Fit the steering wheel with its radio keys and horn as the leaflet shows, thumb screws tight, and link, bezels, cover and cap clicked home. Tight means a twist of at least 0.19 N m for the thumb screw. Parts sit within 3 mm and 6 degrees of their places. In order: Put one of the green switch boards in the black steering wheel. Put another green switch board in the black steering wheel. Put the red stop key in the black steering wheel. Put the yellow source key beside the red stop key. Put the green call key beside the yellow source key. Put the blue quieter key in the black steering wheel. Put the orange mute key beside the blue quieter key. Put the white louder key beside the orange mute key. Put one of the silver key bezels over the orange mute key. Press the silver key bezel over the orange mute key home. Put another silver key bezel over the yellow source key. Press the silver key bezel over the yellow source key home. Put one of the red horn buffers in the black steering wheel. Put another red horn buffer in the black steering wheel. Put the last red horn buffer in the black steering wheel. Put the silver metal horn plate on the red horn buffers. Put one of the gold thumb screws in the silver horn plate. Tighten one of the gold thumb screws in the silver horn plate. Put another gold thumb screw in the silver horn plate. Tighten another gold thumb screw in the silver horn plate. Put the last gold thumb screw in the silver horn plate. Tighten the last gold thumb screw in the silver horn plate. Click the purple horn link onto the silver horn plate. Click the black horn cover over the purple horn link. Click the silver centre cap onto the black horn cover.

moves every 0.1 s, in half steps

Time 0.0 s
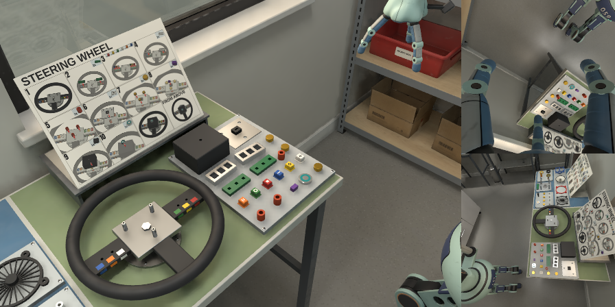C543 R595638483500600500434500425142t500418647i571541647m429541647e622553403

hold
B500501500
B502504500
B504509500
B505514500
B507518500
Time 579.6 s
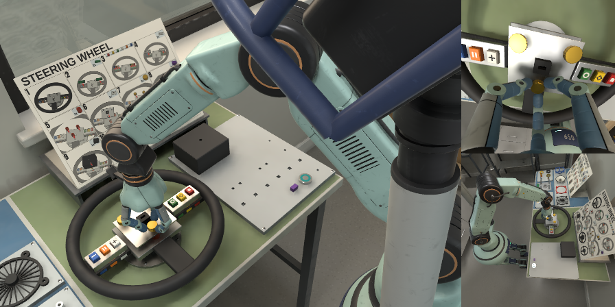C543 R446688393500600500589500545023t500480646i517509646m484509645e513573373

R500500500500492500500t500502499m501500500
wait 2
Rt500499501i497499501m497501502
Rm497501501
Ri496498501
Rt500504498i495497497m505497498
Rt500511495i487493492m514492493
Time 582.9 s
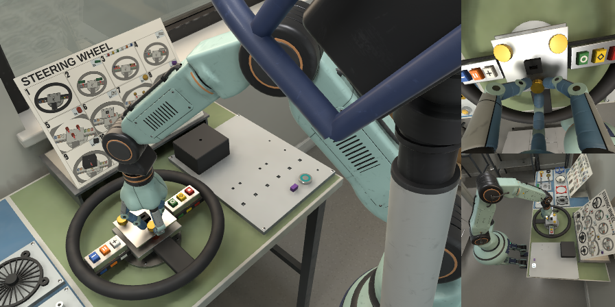C543 R446688393500600500599500513022t500480646i517508646m485510645e513573373

R500500500500444500500m502499499
R500500500500446500500i500499500
R500500500500454500500
R500500500500474500500
hold
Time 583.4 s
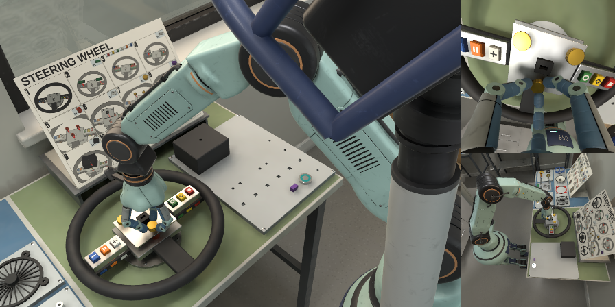C543 R446688393500600500587500549022t500480646i517508646m485510645e513573373

hold
Ri499499499
Rt500502499m503500499
hold
R500502500
Rt500502500m503499500
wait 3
Rt500506498i491497497m506494497
Rt500513494i483492491m514489491
Rt500517491i477489486m520486486
Ri479489487
Rt500516492
Rm518486488
hold
hold
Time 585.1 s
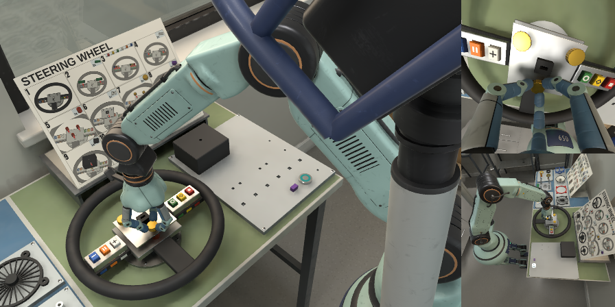C543 R446688393500600500588500548018t500482645i515507645m488510645e513573373

R500500500500520500500
R500500500500540500500
R500500500500550500500
R499500501500550500500t500519490i476489485m520484485
R499500501500552500500t500521488i473488482m522482483
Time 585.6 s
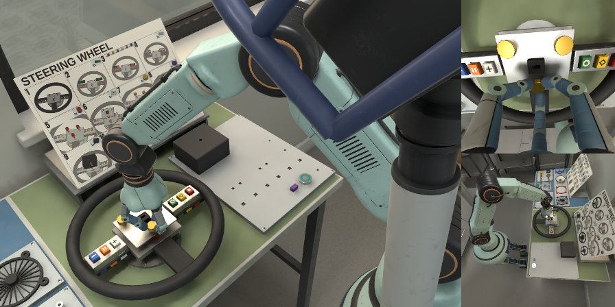C543 R446688392500600500599500513018t500482645i517505645m490512644e513573373

R500500503501548499500t500523486i470487479m524480480
R500500503501530499500t500521489i472490483m520480483
Rt500522488i471492482m520478482
R501498501t500522487i469492480m520476480
Rm520475480
Ri469493480
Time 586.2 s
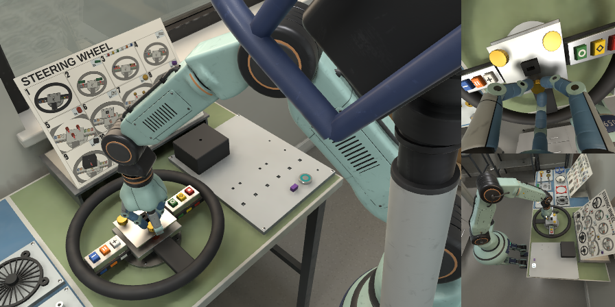C543 R446689392500600500600500495017t500483645i517503644m491513644e512573373

hold
Rt500523487i468493480m520474480
hold
Rt500518491i476491486m518481485
Rt500506497i491498496m506493496
Rt500499500i501500500m500501500
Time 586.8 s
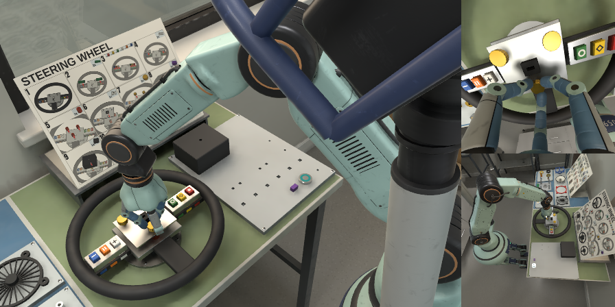C543 R446688392500600500600500495019t500481645i518503645m490513645e512573373

hold
hold
hold
R500500500500482500500m501499499
R500500500500462500500t500502499m501498499
R500500500500450500500i498500499
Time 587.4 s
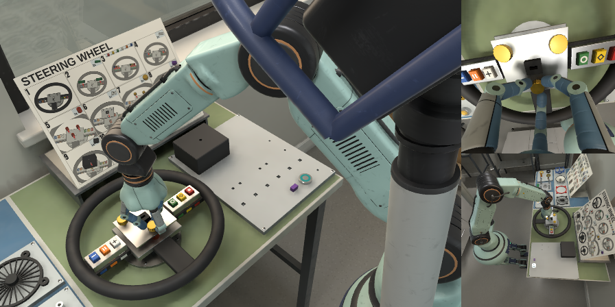C543 R446688393500600500599500513021t500480645i518504645m489514645e513573373

R500500500500444500500m502498499
R500500500500448500500t500503499m503498499
R500500500500454500500
R500500500500472500500
Rt500503499m504498499
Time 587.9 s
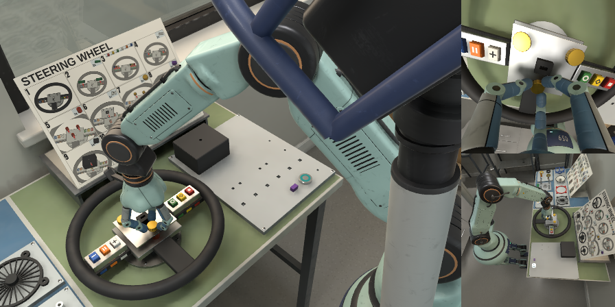C543 R446688393500600501587500549021t500481645i518505645m489513645e513573373

Ri498498499m504498498
Rm505498498
Ri497498499
Rt500504498i497497499
Rt500503499i495502499m501492498
Rt500511495i484496493m511486492
Rt500516492i478492488m518483487
hold
Rt500517492i479491488m519484486
Rt500519490i477489485m522482483
Rt500522488i474488482m524481480
R499498499500504500500t500523487i473487481m525480479
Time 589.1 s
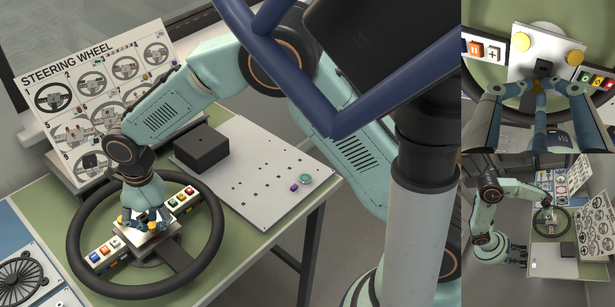C543 R446688393500600500587500548017t500482645i515505644m490512644e513573373

R500498497500520500500
R500498497500538500500
R500498500500548500500
R500498500500550500500t500520489i474490483m519479483
R500498500500550500500t500516492i477494487m513481488
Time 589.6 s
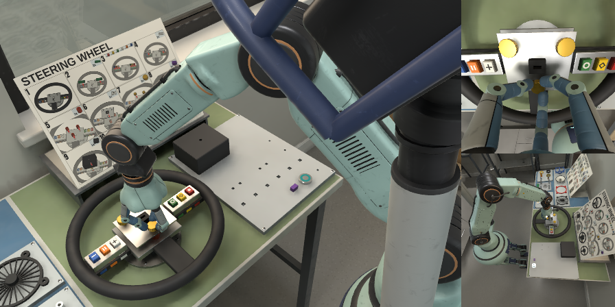C543 R446688392500600500598500517018t500482645i517501644m494514644e512573373

R500498500500546500500t500519490i474494485m515479486
R500498500500530500500t500521488i472494483m517476483
Rt500522487i471494482m518474481
Ri471495482m516473482
Ri471496482
Rm515472481
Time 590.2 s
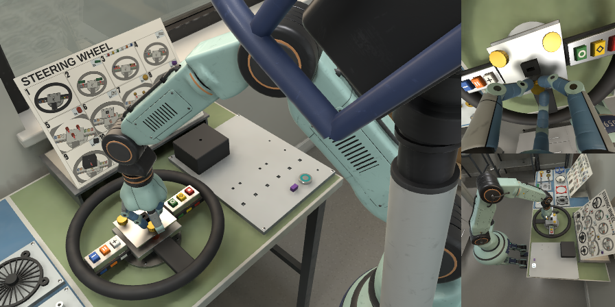C543 R446689393500600500600500495017t500483645i516499643m495515643e512573373

hold
Ri470497482m515471481
hold
Ri470498482m514470481
hold
R501496499i469499482m514468481
R501494499
hold
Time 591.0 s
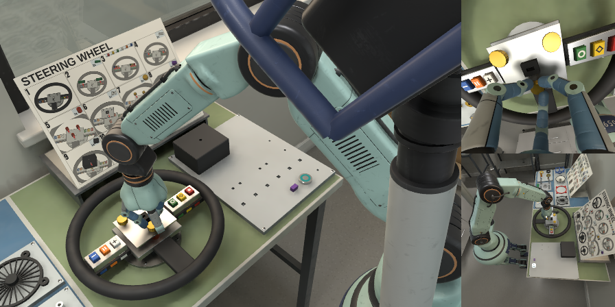C543 R446689393500600500600500495017t500483645i516500643m494515644e513573373

Rt501523487i469499483m514467480
hold
R500496497i469500483
Rt500512494i483499492m511483490
Rt500500499i500500499m501500500
Rt500499500i501500500m499500500
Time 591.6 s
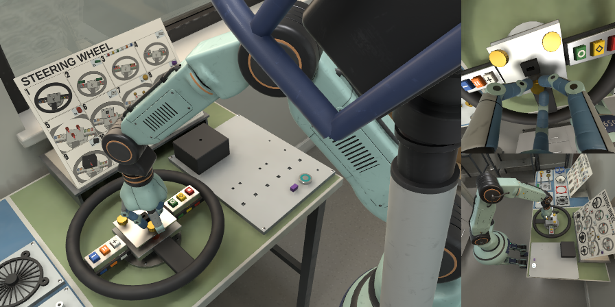C543 R446688393500600500600500495020t500481645i518499644m494516644e513573373

hold
hold
hold
R500494500i497501499
R500490500t500502499
R503480500i497501499
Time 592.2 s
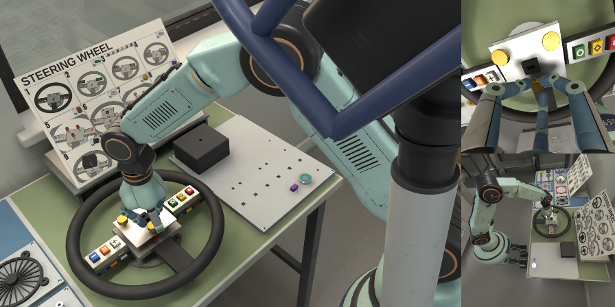C543 R446687392500600500600500495019t500481645i517500644m493515644e513573373

R506474503t500502500i499501500
R522480509500494500500t500500501i501504501m494498501
R543488520500486500500t500499501i501507502m492497502
R564494531500480500500t500498501i502507502m492497502
R574498535500478500500t500498501i501505502m494498502
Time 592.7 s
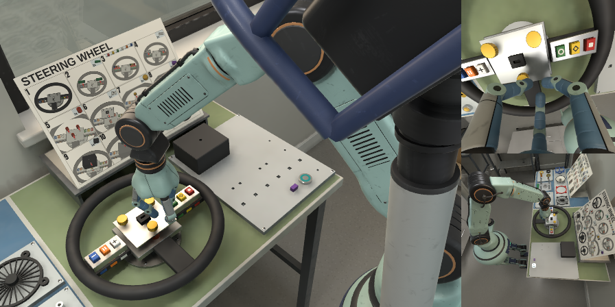C543 R455682396500600500600500504021t500481646i517507645m486512646e520567373

R579500538500478500500i501503501
R579500538500478500500
R583500540500476497500m499499500
R582500538500476497500i500501501
R579500538501476499500
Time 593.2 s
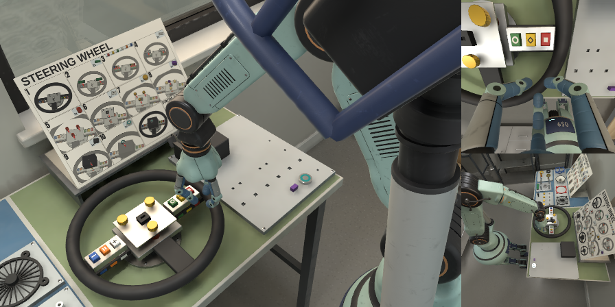C543 R477683407500600500597500525024t500480646i518510646m483510647e532561374

R582500541501476499500
R581502540501478499500
R582502538500476500500
R582500538499476499500
R582500541500476497500
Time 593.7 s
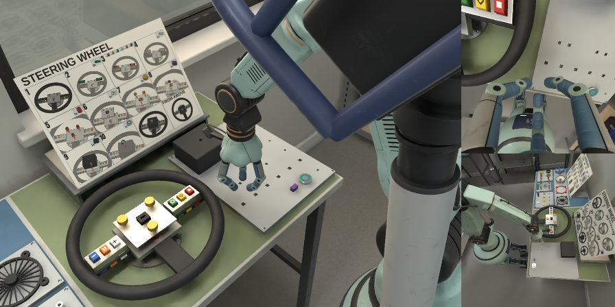C543 R499683418499600500589501546024t500480646i518510647m483510647e542558375

R581500540501476499500
R579500538501476499500
R581500537501476499500
R578504537501478499500
R565522532500484497500
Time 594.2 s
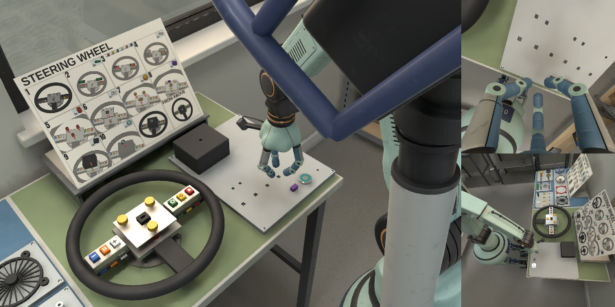C543 R521683428499600500577501564024t500480646i518510647m483510647e549556376

R551544526500488497500
R532558517
R519562509
R513554505
R511542503
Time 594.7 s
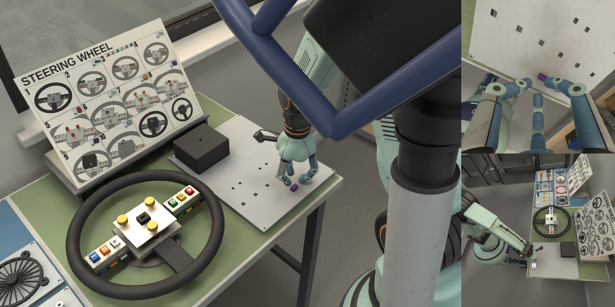C543 R529697432500600500573500568024t500480646i518510647m483510647e546562388

R507528502
R504518502
R501508501
hold
hold
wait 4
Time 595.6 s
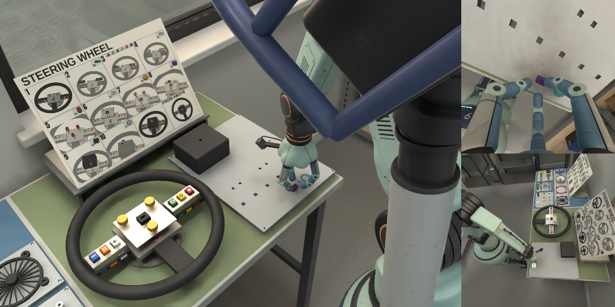C543 R530701433500600500573500568024t500480646i518510647m483510647e545564391

hold
hold
R500502500
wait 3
R500502503
R500506506500498500500
R498508507
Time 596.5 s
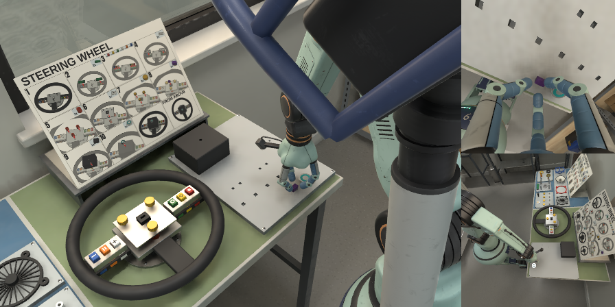C543 R530702433500600500573500569024t500480646i518510647m483510647e544564392

R497510506500498500500
R498512504
R501512501
R500510500
R500510500
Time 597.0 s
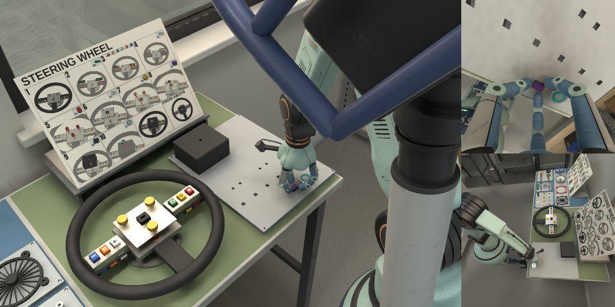C543 R530705434500600500572500569024t500480646i518510647m483510647e543566395

R500508500
hold
R501502499
hold
hold
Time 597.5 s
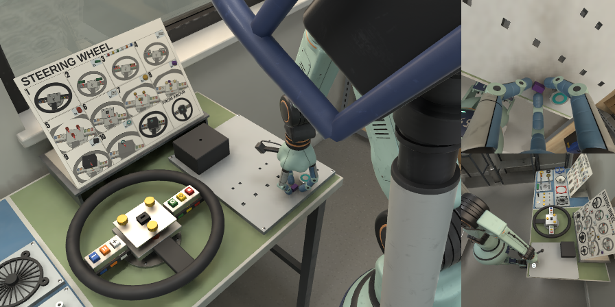C543 R530706434500600500572500569024t500480646i517510647m483510647e543567395

hold
hold
Ri501501499
R499500499
hold
hold
Ri500500501
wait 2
Rt500504500i496498500m504498500
Ri495497500
Rt500504500m504498500
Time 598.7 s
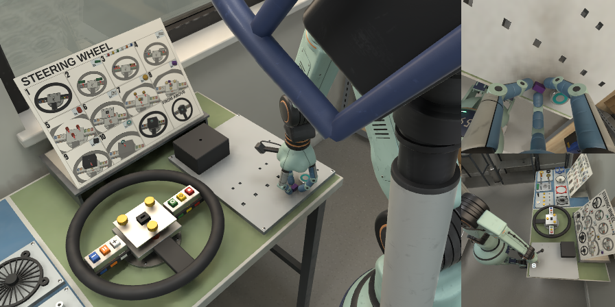C543 R530706434500600500572500569019t500483646i516509647m485509647e543567395

Rt500504500i495497500m504498500
Rt500502500i497498499m503498499
Rt500506497i491495495m509495495
Rt500511494i486492491m514492491
Rt500512494i485492491m515491491
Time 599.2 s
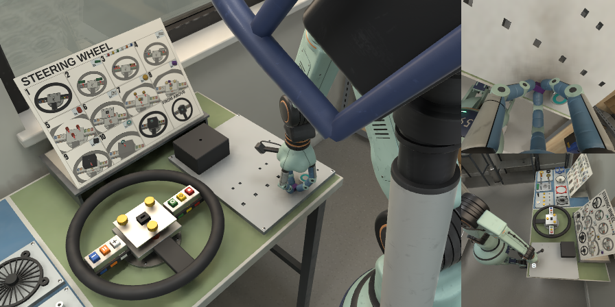C543 R530706434500600500572500569011t500486646i512507646m488506646e543567395

hold
Rt500510495m514493492
hold
hold
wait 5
R500498500
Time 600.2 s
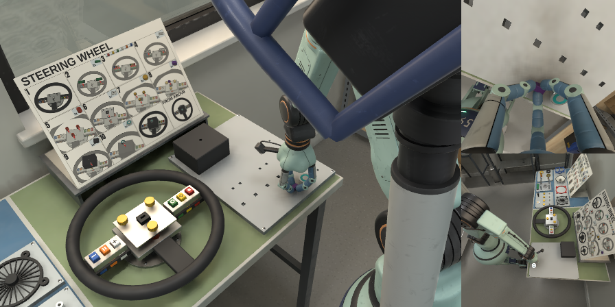C543 R530706434500600500572500569010t500487645i512506645m489506645e543567395

R500494500
R500488500
R500480500
R500472500
R499466499m515495492
